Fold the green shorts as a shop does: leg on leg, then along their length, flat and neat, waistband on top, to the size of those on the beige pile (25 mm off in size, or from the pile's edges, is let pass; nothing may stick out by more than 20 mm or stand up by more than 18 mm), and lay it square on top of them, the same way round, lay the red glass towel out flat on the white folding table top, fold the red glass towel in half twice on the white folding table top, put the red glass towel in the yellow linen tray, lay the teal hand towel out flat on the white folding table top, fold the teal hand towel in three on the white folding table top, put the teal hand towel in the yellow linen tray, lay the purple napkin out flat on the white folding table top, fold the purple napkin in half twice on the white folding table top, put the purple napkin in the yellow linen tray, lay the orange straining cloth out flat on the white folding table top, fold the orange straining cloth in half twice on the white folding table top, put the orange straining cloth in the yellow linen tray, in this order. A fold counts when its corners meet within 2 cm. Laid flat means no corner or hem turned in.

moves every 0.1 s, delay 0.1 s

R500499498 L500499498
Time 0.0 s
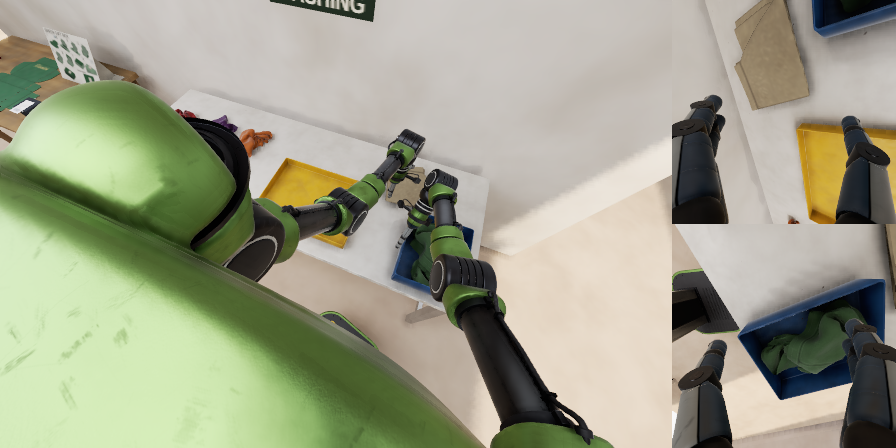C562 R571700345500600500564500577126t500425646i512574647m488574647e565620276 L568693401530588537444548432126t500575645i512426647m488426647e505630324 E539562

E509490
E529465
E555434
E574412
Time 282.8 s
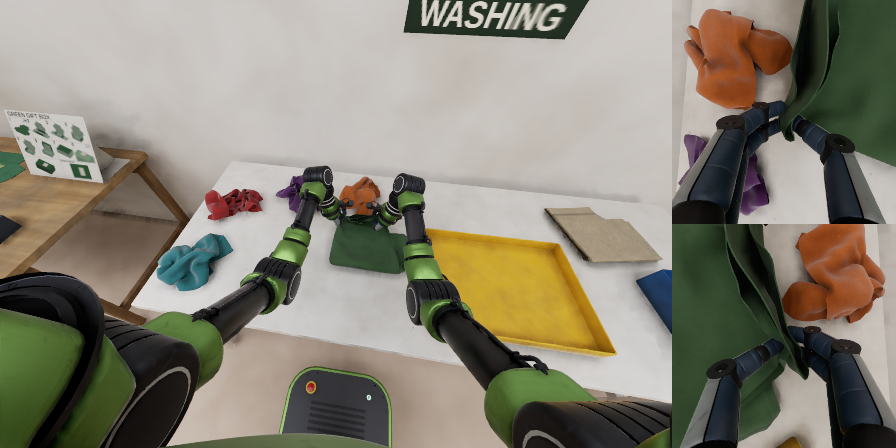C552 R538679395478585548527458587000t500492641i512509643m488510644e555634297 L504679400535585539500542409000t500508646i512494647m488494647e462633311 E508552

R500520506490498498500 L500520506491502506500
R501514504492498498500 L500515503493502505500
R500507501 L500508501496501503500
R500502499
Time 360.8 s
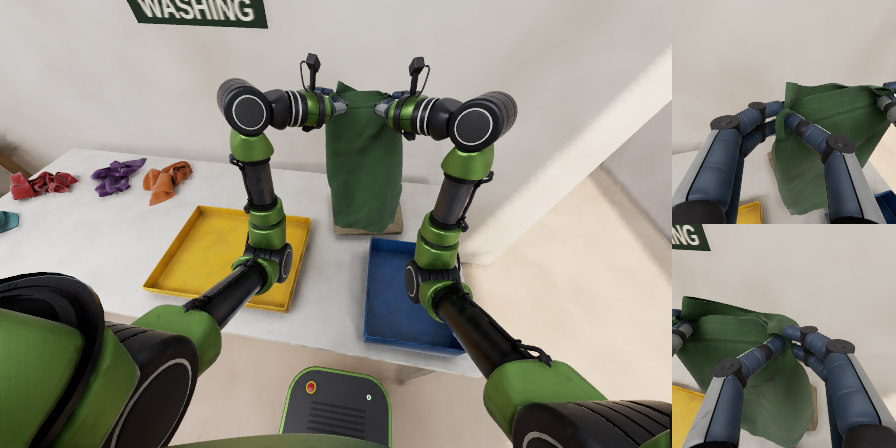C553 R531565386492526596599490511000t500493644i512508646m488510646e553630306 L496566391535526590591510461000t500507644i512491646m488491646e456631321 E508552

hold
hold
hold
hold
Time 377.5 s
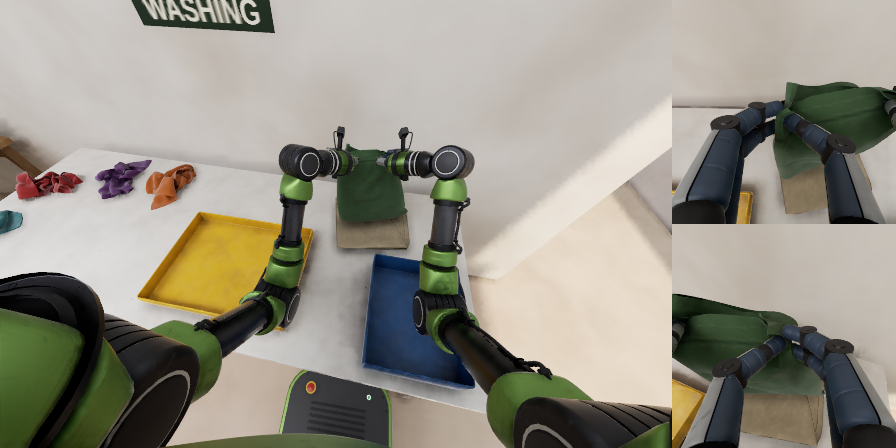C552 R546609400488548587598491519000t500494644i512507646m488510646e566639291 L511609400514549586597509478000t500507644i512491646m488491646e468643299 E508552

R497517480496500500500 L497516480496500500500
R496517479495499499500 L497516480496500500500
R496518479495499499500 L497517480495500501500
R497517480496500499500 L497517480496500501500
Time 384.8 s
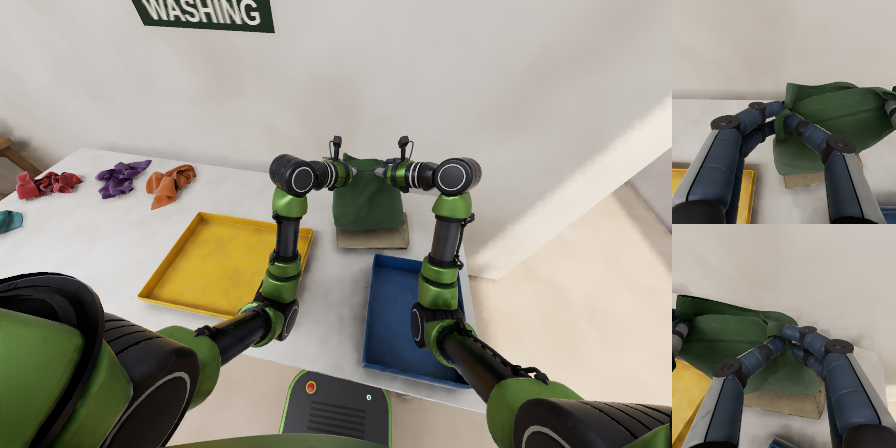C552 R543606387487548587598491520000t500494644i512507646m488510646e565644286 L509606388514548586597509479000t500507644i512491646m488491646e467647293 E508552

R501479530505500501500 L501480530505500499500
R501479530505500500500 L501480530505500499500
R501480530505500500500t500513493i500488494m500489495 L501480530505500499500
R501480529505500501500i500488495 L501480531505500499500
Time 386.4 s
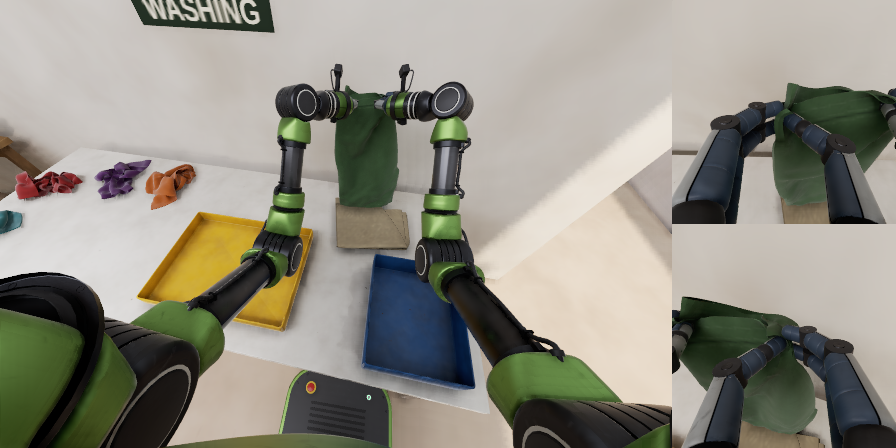C552 R543579429485531594598490518000t500494643i512506646m488509645e566616313 L510579429516532594598510480000t500507644i512491646m488491646e470622321 E508552

Rt500522487i500481490m500482491
Rt500516491i500486493m500487494 L500499498
Rt500511495i500490496m500491497
hold
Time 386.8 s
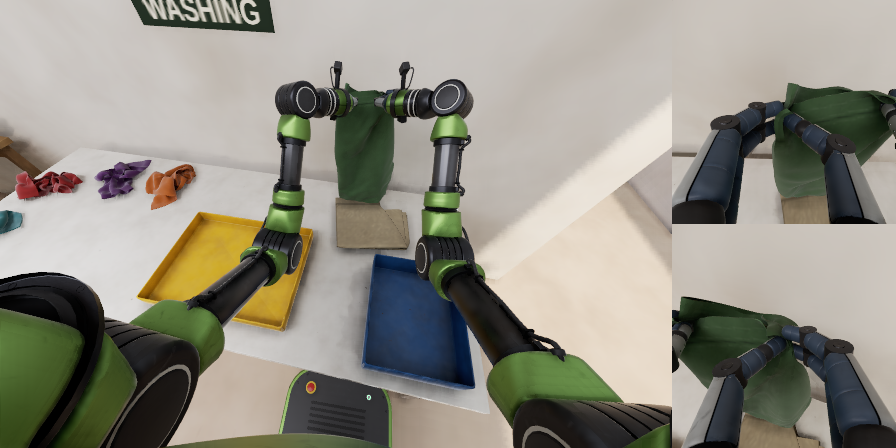C552 R543578429485531594598490518000t500494644i512507646m488510646e566615314 L510578430516531594598510480000t500507644i512491646m488491646e470621322 E508552

Rm500491496
hold
hold
hold
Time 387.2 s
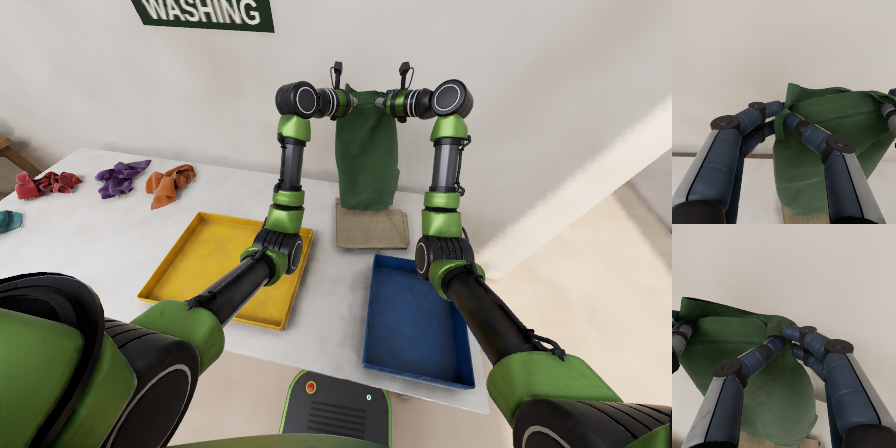C552 R543578429485531594598490518000t500494644i512507646m488510646e566615314 L510579430516531594598510480000t500507644i512491646m488491646e470621322 E508552

hold
hold
hold
hold
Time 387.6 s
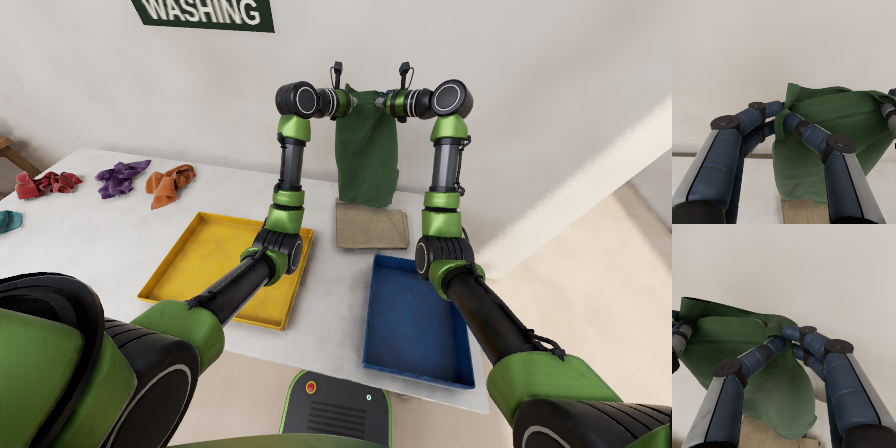C552 R543578429485531594598490518000t500494644i512507646m488510646e566615314 L510579430516531594598510480000t500507644i512491646m488491646e470621322 E508552

hold
hold
hold
hold
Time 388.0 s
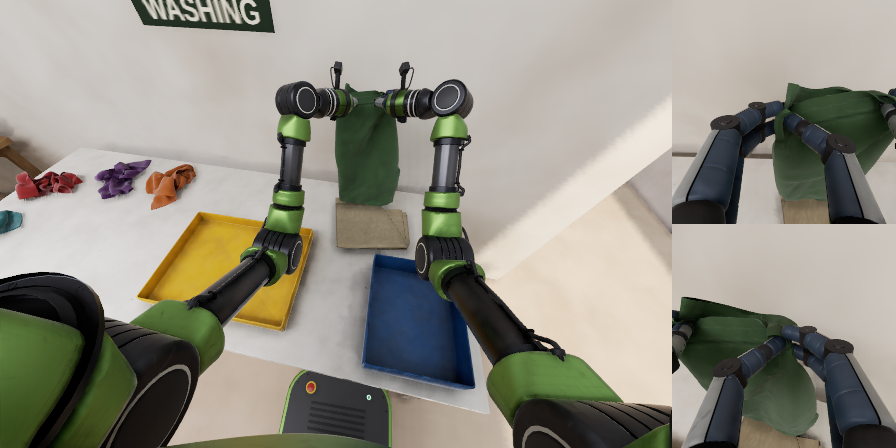C552 R543578429485531594598490518000t500494644i512507646m488510646e566615314 L510579430516531594598510480000t500507644i512491646m488491646e470621322 E508552

hold
hold
hold
hold
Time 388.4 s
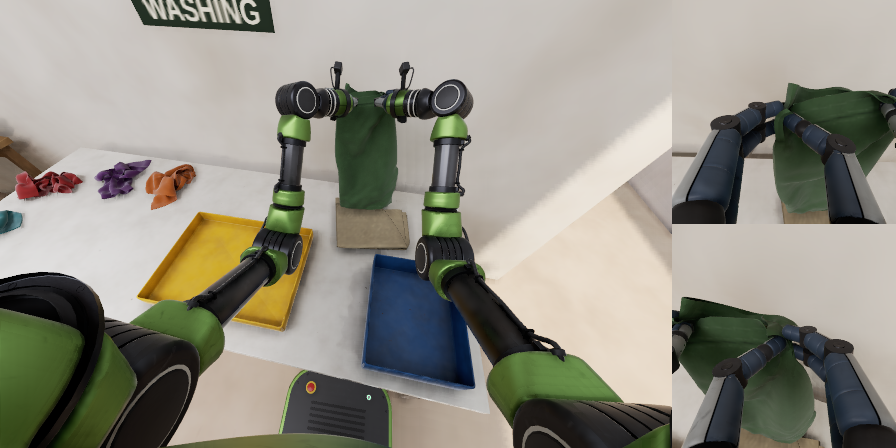C552 R543578429485531594598490518000t500494644i512507646m488510646e566615314 L510579430516531594598510480000t500507644i512491646m488491646e470621322 E508552

hold
hold
hold
hold
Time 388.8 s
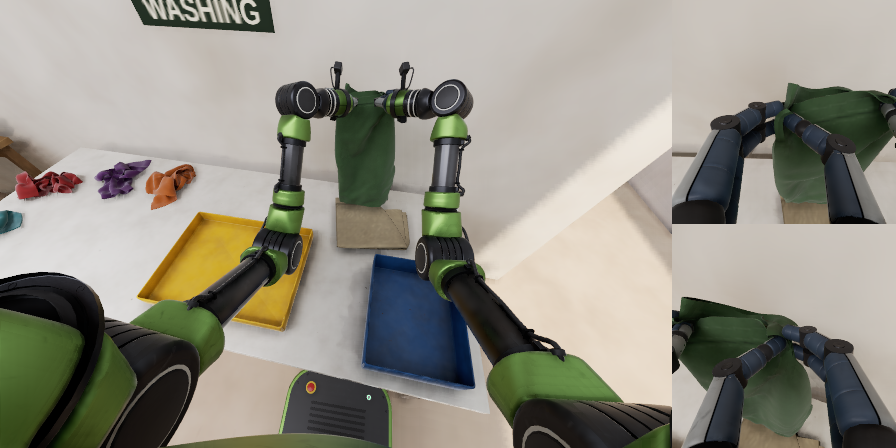C552 R543578429485531594598490518000t500494644i512507646m488510646e566615314 L510579430516531594598510480000t500507644i512491646m488491646e470621322 E508552

hold
hold
hold
hold
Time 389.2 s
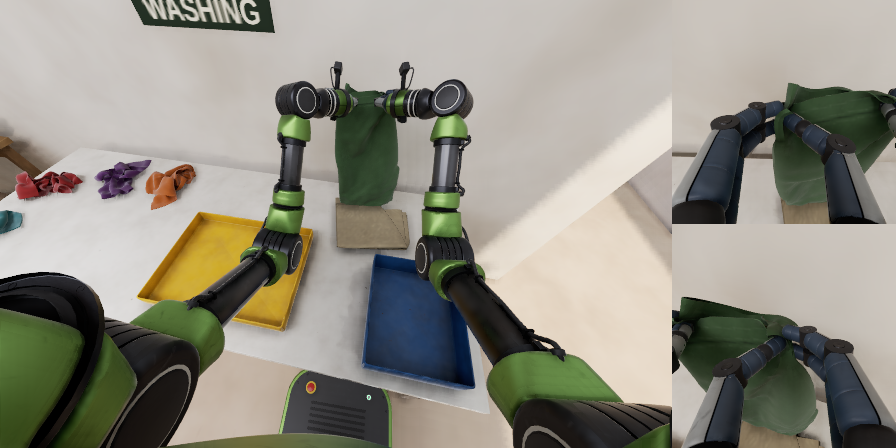C552 R543578429485531594598490518000t500494644i512507646m488510646e566615314 L510579430516531594598510480000t500507644i512491646m488491646e470621322 E508552

hold
hold
hold
hold
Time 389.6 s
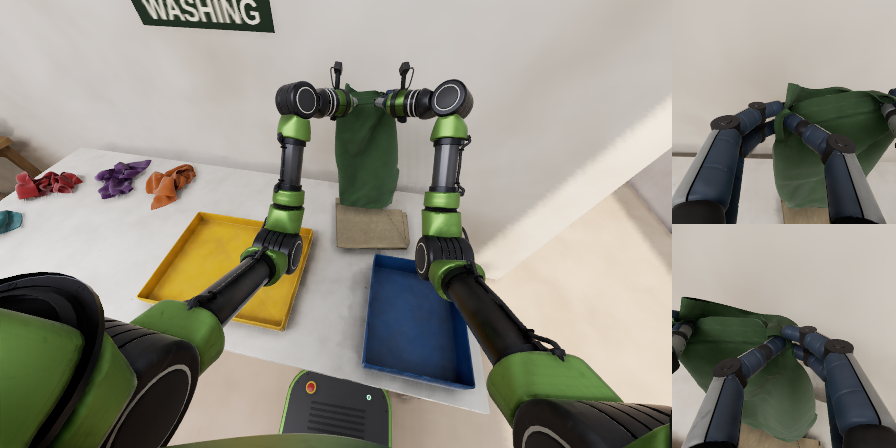C552 R543578429485531594598490518000t500494644i512507646m488510646e566615314 L510579430516531594598510480000t500507644i512491646m488491646e470621322 E508552

R500500498
R500504497 L499503496
R501509494499501500500 L499508494
R501515490498501500500 L498515489499501500500
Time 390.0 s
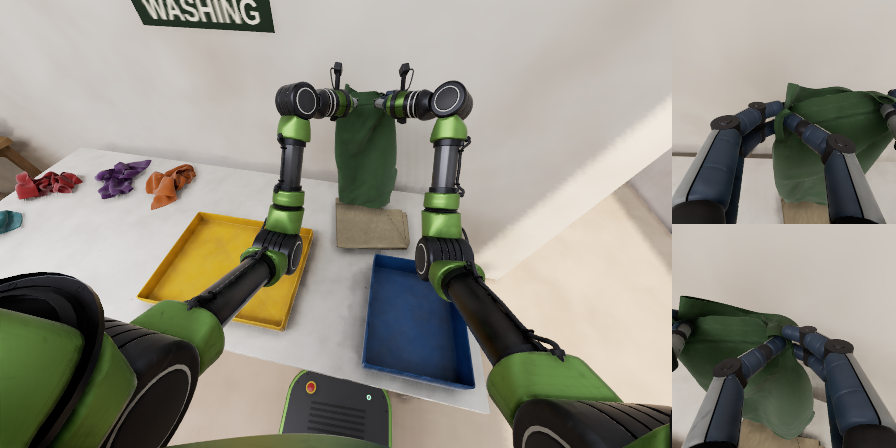C552 R543579429485531594598490518000t500494644i512507646m488510646e566616313 L510579430516531594598510480000t500507644i512491646m488491646e470622322 E508552

R501520485 L498518485498501500500
R500521481497500500500 L497520481497500500500
R500520478497500500500 L498520478497500501500
R500518477496500499500 L499519476496500501500
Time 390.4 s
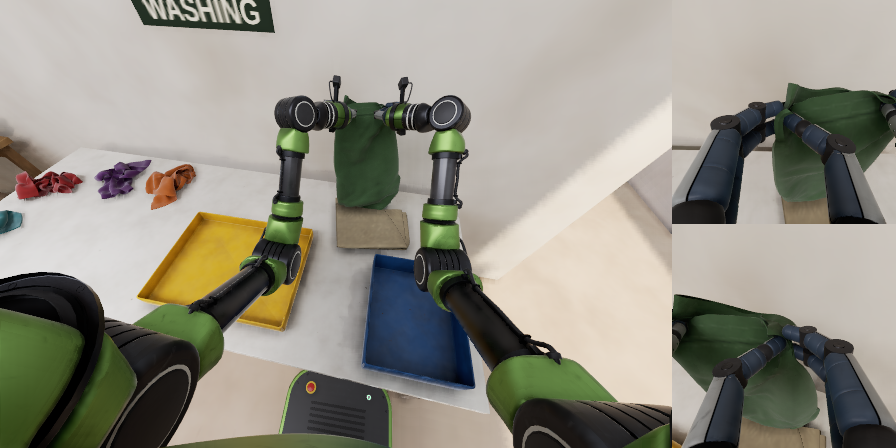C552 R544586424486534593598491518000t500494644i512507646m488510646e566621310 L509586425516534593597510480000t500507644i512491646m488491646e469626318 E508552

R499518476496500499500 L499518475496500501500
R499517475496500499500t500513493i500488494m500489495 L499517475
R498517474497500500500t500516491i500486493m500487494 L499518475497500500500
R499517475497500500500t500515492 L499517475497500500500
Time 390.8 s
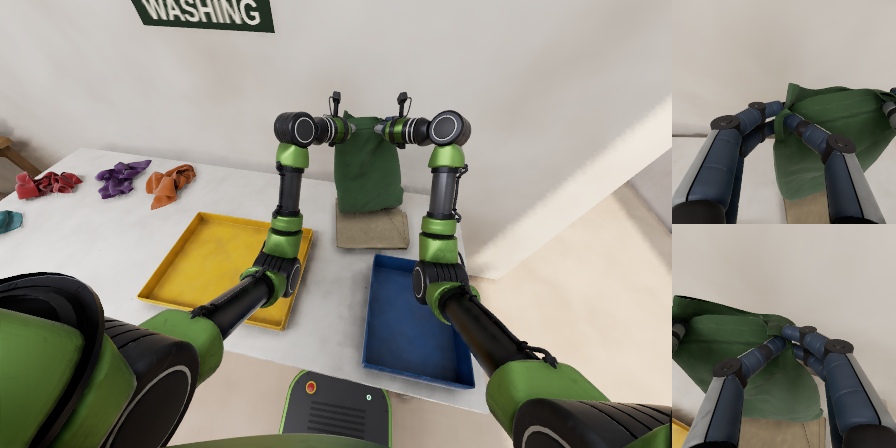C552 R544593416487538592598490518000t500494644i512507646m488510646e565627305 L509593417516537591597510479000t500507644i512491646m488491646e469632312 E508552

R499517475497500500500t500516491 L499517475496500501500
R499517476496500499500t500513494i500488495m500489496 L499518475496500501500
R499517476496500499500t500511494i500490495m500491496 L500518476496500501500
R500517476497500499500 L500518476
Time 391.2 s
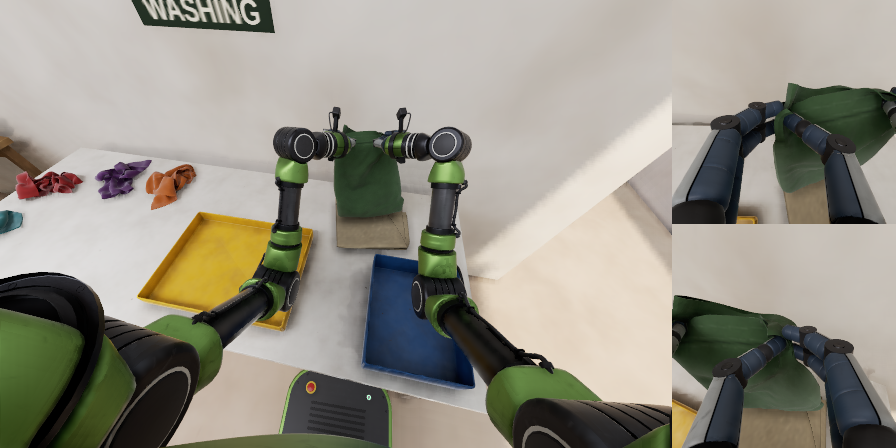C552 R543599408487542590598491519000t500494644i512507646m488510646e565633299 L509600408516541590597510479000t500507644i512491646m488491646e468638306 E508552

R500517476497500500500 L499517476497500501500
R500517475497500500500t500512495 L499518475497500501500
R499517475496500500500 L499518476496500501500
R499518475496500499500 L499518476496500500500
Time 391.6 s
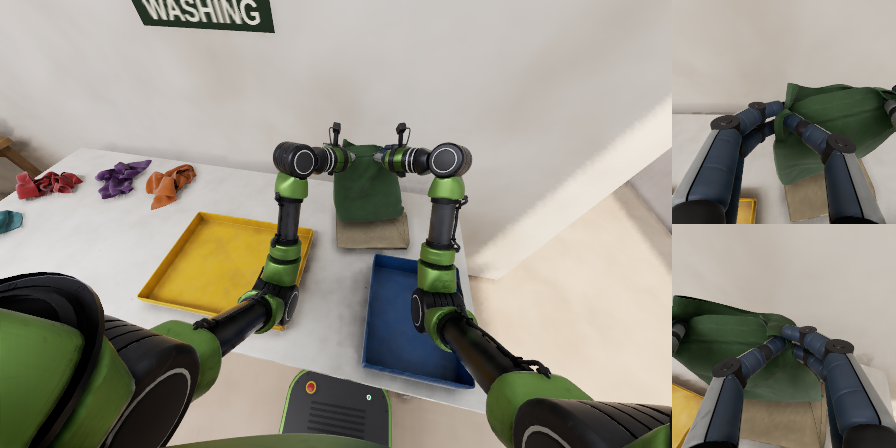C552 R543606400487545588598491519000t500494644i512507646m488510646e565639292 L508606400515545588597510478000t500507644i512491646m488491646e467643300 E508552

R499518475496500499500t500513494i500488495m500489496 L499518476496500500500
R499518476495500499500t500512494i500489495m500490496 L499518475496500501500
R498518476495500499500t500511494 L499517475495500501500
R499517476495500499500t500513493i500488494m500489495 L499517475495500501500
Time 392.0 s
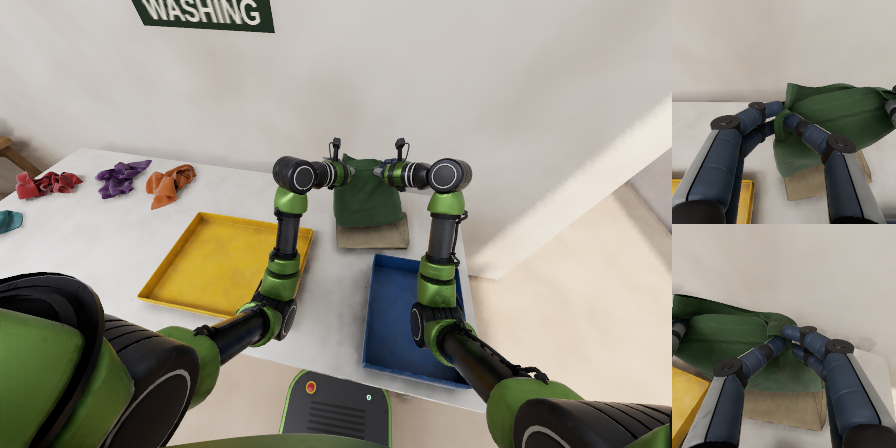C552 R543612392488549586598491519000t500494644i512507646m488510646e565643286 L508613392515549586597509478000t500507644i512491646m488491646e466647293 E508552

R499518476495500499500t500511494i500489495m500490495 L499517475495500501500
R500518476495500499500 L499518476495500501500
R499518476495500499500m500490496 L499518476495500501500
R499518476495500500500 L499518477495500501500
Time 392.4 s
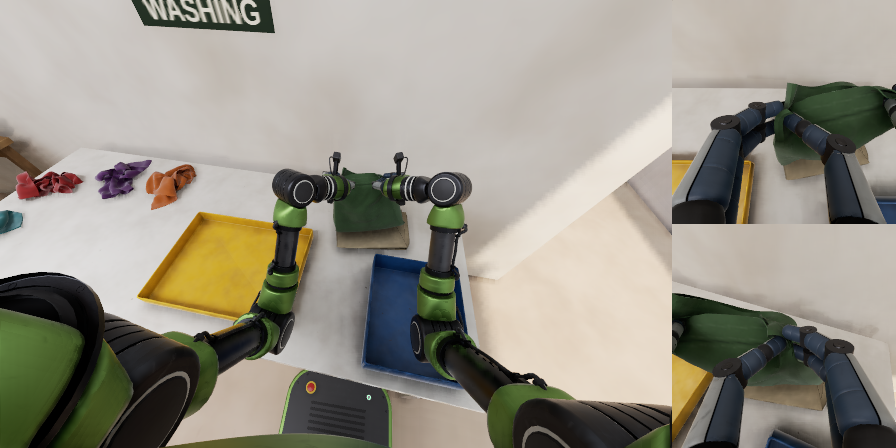C552 R543619383488555583598491520000t500494644i512507646m488510646e564647280 L508619384514554583597509477000t500507644i512491646m488491646e465650286 E508552

R499519476495500500500 L499518477495500501500
R500519477495500499500 L499519477494499501500
R500519478495500499500 L499519477495500501500
R500516481495500499500 L500516480496500501500
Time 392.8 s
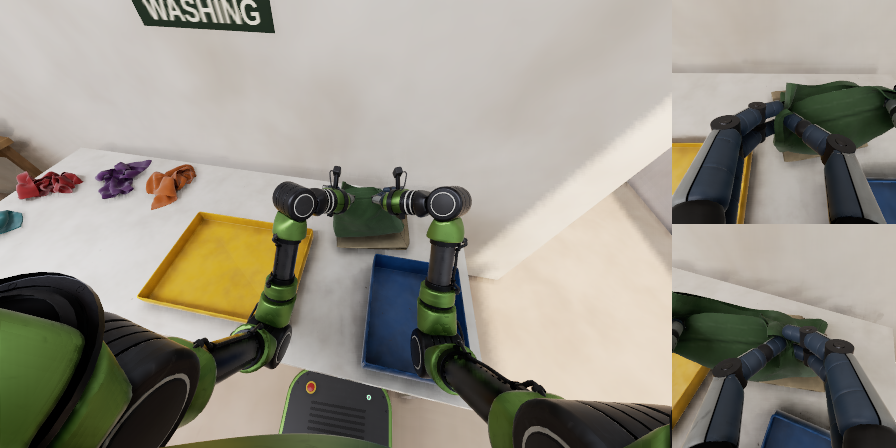C552 R543626376488559580598492520000t500494644i512507646m488510646e564651273 L508626376513560579597509477000t500507644i512491646m488491646e463653280 E508552

R499512485 L500513485497500500500
R499507490 L500507491498500500500
R500502495499500500500
R500500498
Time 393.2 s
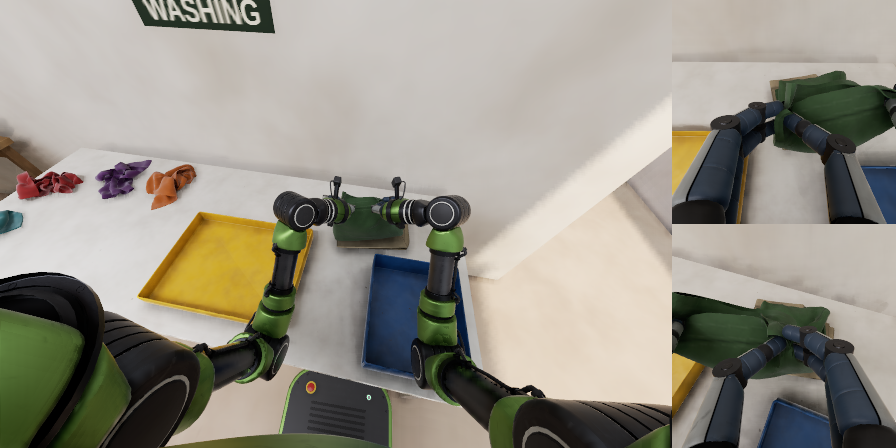C552 R542631371489562577598492521000t500494644i512507646m488510646e564653268 L508631371513562577597508477000t500507644i512491646m488491646e462655275 E508552

hold
hold
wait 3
R500497497 L499497497
R500496494499500500500 L499495495499500500500
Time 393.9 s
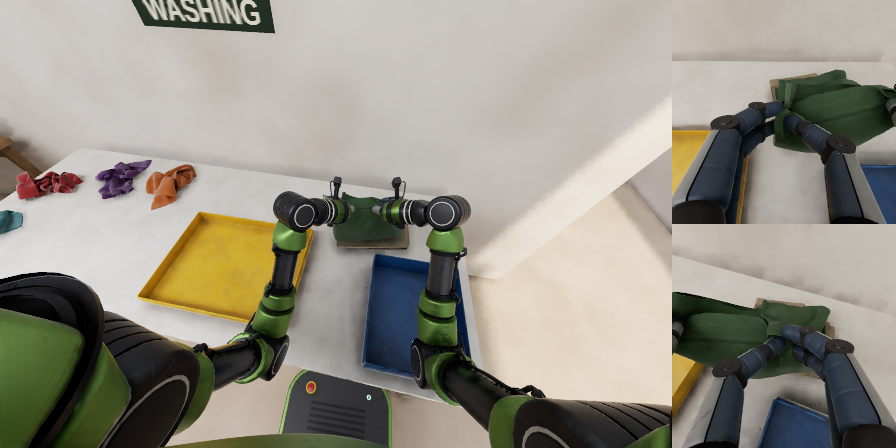C552 R543631371489563577598492521000t500494644i512507646m488510646e564653268 L508631371513563577597508476000t500507644i512491646m488491646e462655274 E508552

R500494491 L500493492
R500492489499500500500 L500492489498499500500
R500491487498500499500 L500491488498499501500
R500491487 L499490487498499501500
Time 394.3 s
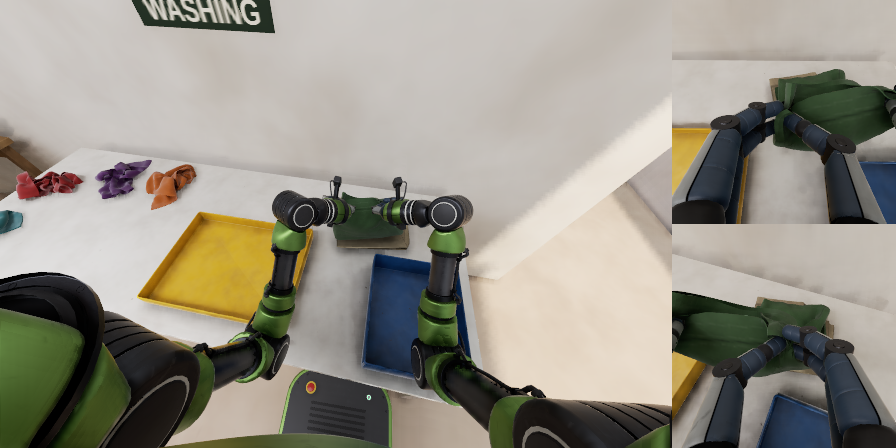C552 R543629369489563576598492521000t500494644i512507646m488510646e564653268 L508629369513564576597508476000t500507644i512491646m488491646e462655275 E508552

R500491487498500499500 L500491488498500500500
R500491487 L500491487498500500500
R500490487498500500500 L500491487498500500500
R501491487 L500490488498500501500
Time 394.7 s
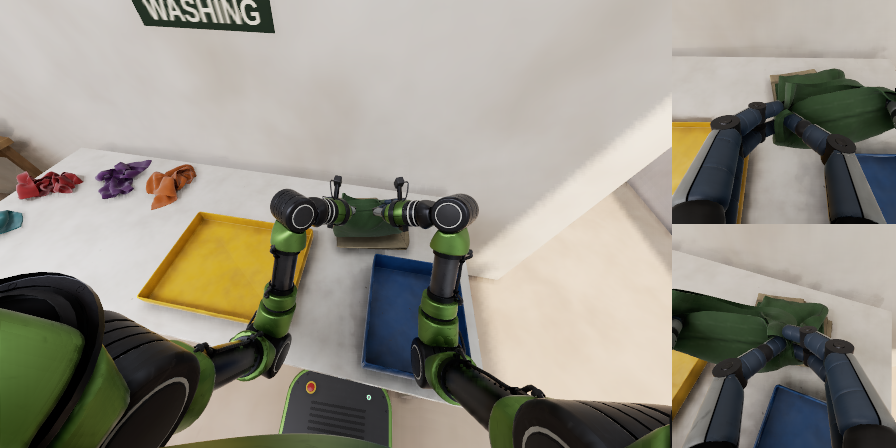C552 R543626364489565575597492521000t500494644i512507646m488510646e564652268 L508626365513565575597508477000t500507644i512491646m488491646e463654276 E508552

R501492489 L500492490498500500500
R500494491499500500500 L500493492
L500496495499500500500
R499497497
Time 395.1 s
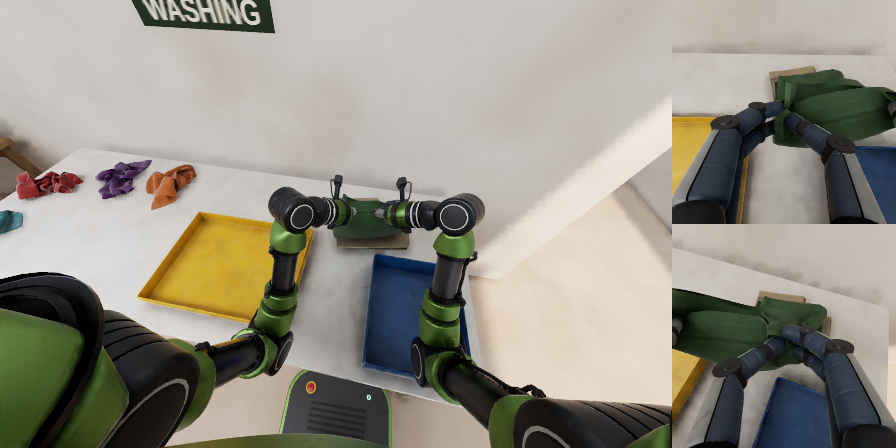C552 R543624361489566574597492521000t500494644i512507646m488510646e564652269 L508624362512567573597508477000t500507644i512491646m488491646e464654277 E508552

hold
hold
L499499498
hold
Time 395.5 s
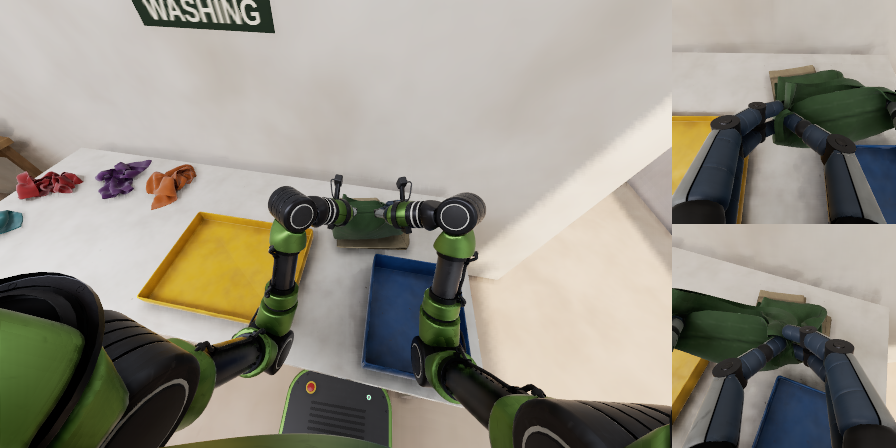C552 R543623360489567574597492521000t500494644i512507646m488510646e564652269 L508623361512567573597508477000t500507644i512491646m488491646e465654277 E508552

hold
hold
R501503502 L500504502
R501509506 L501509506
R501515513 L501516512
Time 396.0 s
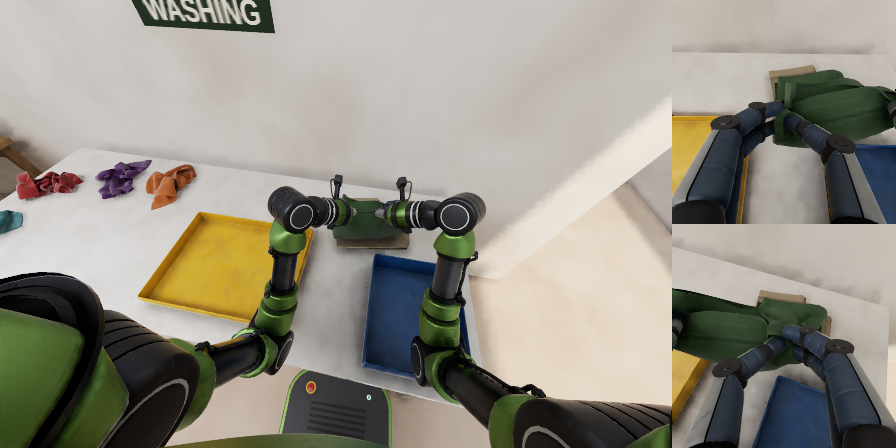C552 R543624361489567574597492521000t500494644i512507646m488510646e564652269 L508624362512567573597508477000t500507644i512491646m488491646e464654277 E508552

R501519518500499499500 L501520517
R502521522 L501522521
R502520525t500513493i500488494m500489495 L501521523t500486493i500511495m500511495
R502518527499500500500t500516492i500486493m500486494 L501518525t500483491i500514494m500513494
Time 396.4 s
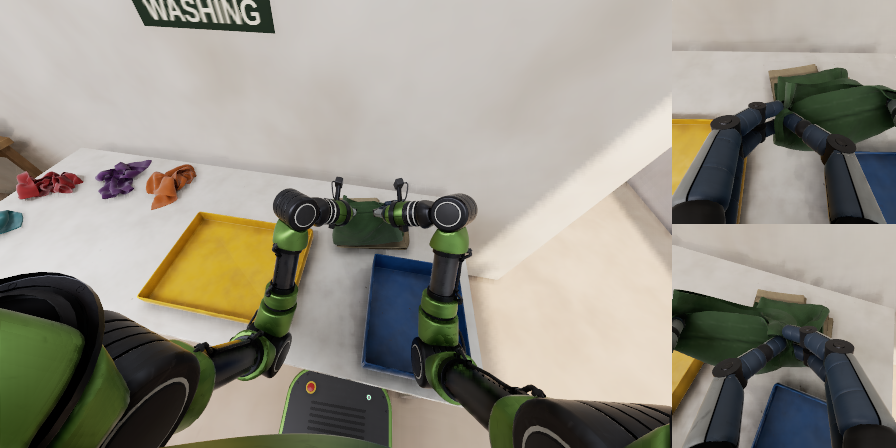C552 R543630367489567573597492522000t500494644i512507646m488510646e564652269 L509630367512568573597508477000t500507644i512491646m488491646e463654276 E508552

R502515528t500519490i500483492m500484493 L501516527499500501500t500481489i500516492m500516492
R502513528498500500500t500521487i500481490m500482491 L501513529t500478487i500518491m500518491
R502512529t500524485i500479489m500480490 L501512530499500500500t500475485i500520490m500520490
R501512529498500499500t500526482i500477487m500478488 L500512530499500500500t500473482i500522488m500522488
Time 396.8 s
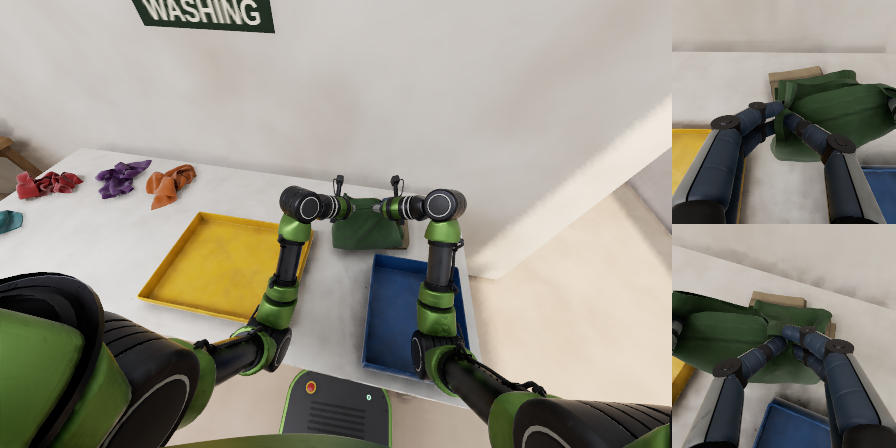C552 R544636377489568572597492522000t500494644i512506646m488510646e564651273 L509637377512568572597508476000t500506644i512491646m488492646e464653279 E508552

R501513529t500526483 L500512529498500500500
R500514527498500499500 L500514528
R501516526 L501516527498500500500
R502518525498501500500 L501519526498500501500
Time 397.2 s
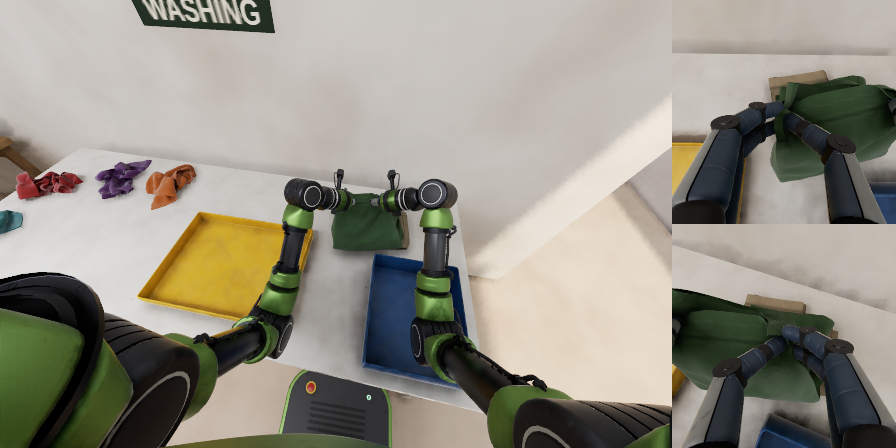C552 R544641387489570571597492523000t500494643i512506646m488509646e564648279 L509641388512570570597508476000t500506644i512492645m488492645e464651285 E508552

R502520525498501500500 L500520525498500501500
R502521524498500500500 L500521524498500501500
R501521524498500499500 L500521523498500500500
R501522522498500499500 L500521522498500500500
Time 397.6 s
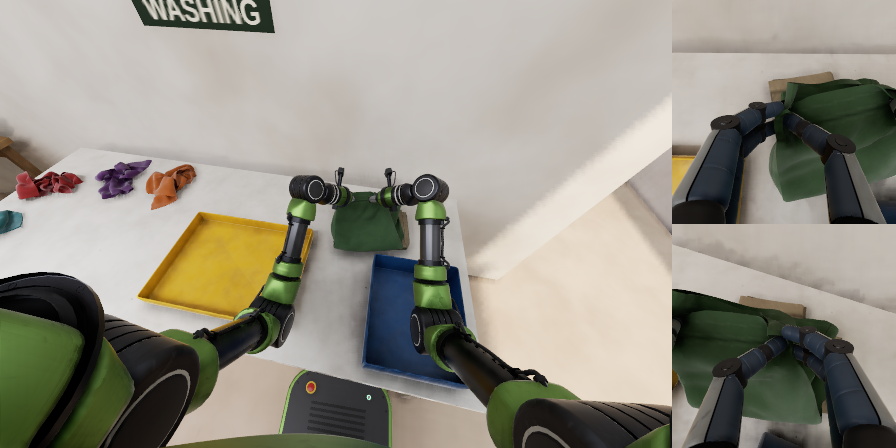C552 R545648396490572569597492522000t500494643i512506646m488509646e564645284 L510649397511572569597508476000t500506643i512492645m488492645e465649290 E508552

R501521522498500499500 L500521522498500500500
R501522521498500500500 L500522522498500500500
R501522522498500500500 L500523522498500500500
R501524521497500500500 L500524521497500501500
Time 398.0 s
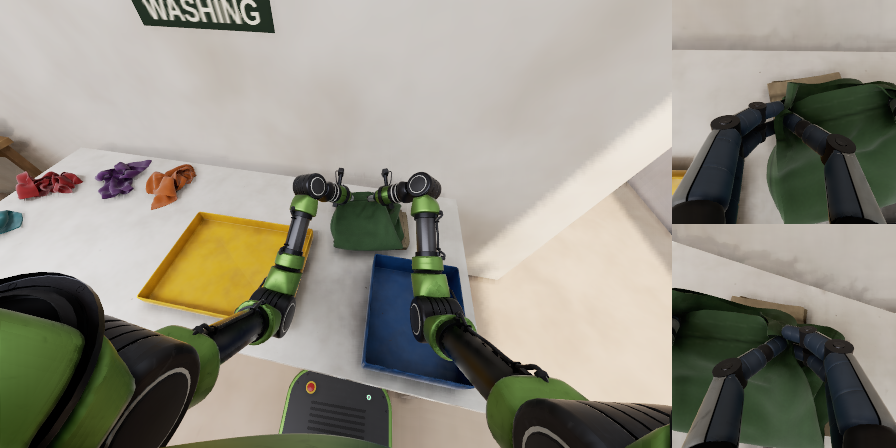C552 R545656405490574567597492523000t500494643i512506646m488509646e564641289 L510657405511574566597507476000t500506643i512492645m488492645e466646295 E508552

R501523521 L500524521
R501524520498500499500 L500525520498499501500
R501525518498500499500 L500525519498499500500
R501526517498501499500 L500526518498500500500
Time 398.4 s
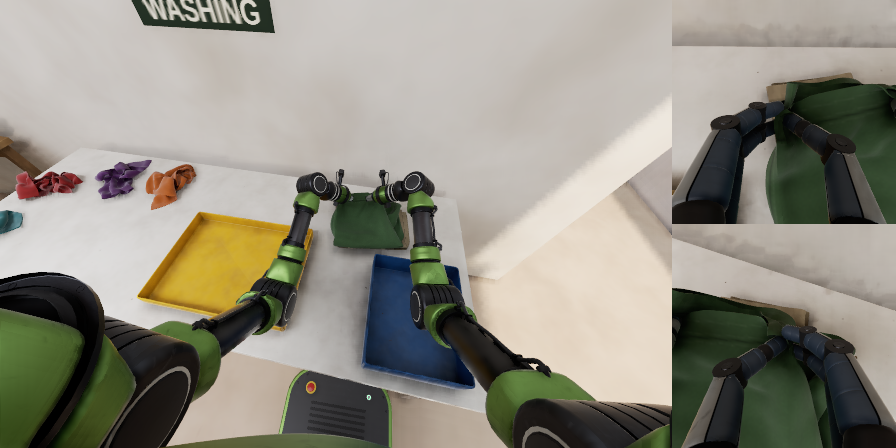C552 R545665412490576564597493523000t500494643i512506646m488509646e565637295 L510666413511576564597507476000t500506643i512492645m488492645e466643300 E508552

R501526515 L500525516498500500500
R501522512499500500500 L500523512
R502517508499500500500 L500517509
R502510504 L500510504
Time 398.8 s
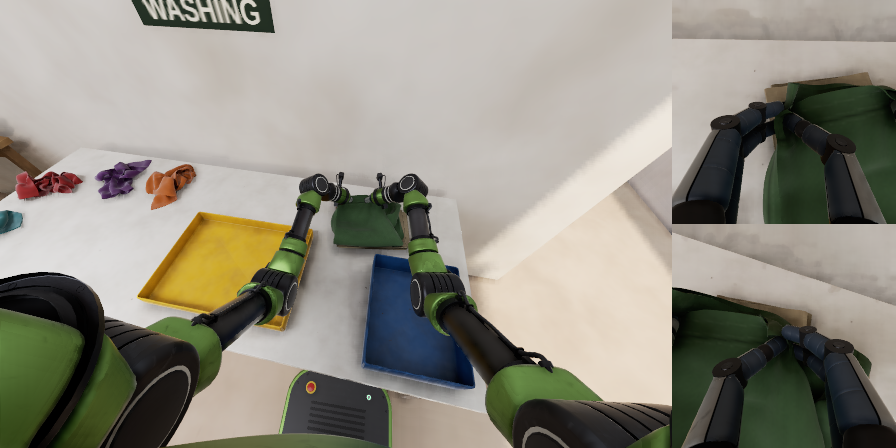C552 R545675418491577563597493523000t500494643i512506646m488509646e564632300 L510675419510578562597507476000t500506643i512492645m488492645e467639305 E508552

L500503501500500500500
L499500499
L499499499
hold
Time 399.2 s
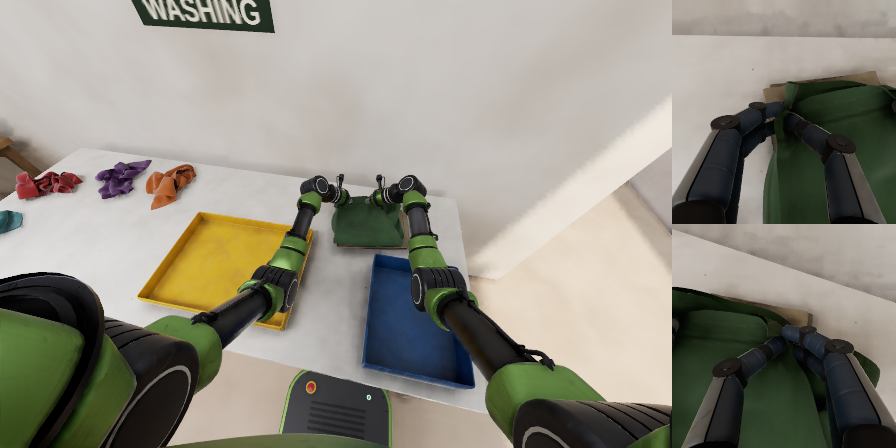C552 R545677419491578562597493523000t500494643i512506646m488509646e565630302 L510678420510578562597506476000t500506644i512492645m488492645e467639306 E508552

hold
R500496498503500500500 L500496498503500500500
R501492496507500501500 L500492497507500499500
R501487495513500502500 L500487495513500498500
R502483494517500503500 L500483494517500497500
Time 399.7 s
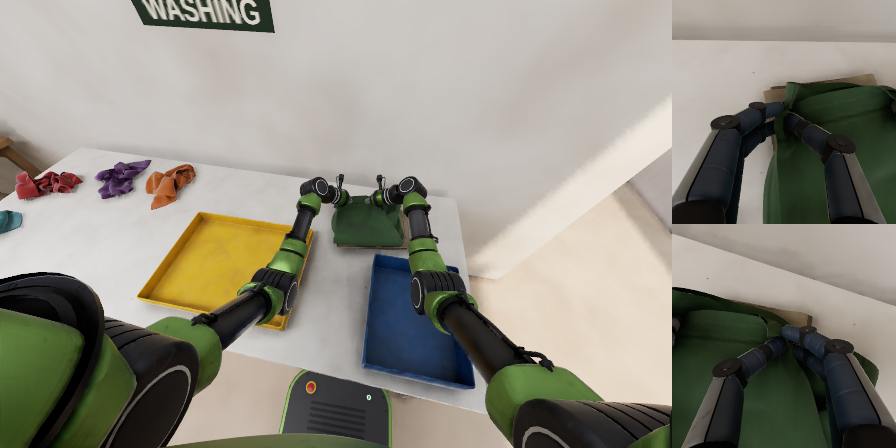C552 R545676419490575566597493523000t500494643i512506646m488509646e565632300 L511676420511575566597507476000t500506644i512492645m488492645e467640304 E508552

R502482493519500503500 L500481493519500497500
R502481494520500503500 L500481494519500497500
R501484495517500503500 L501484495517500498500
R501487496514500502500 L500487496513500498500
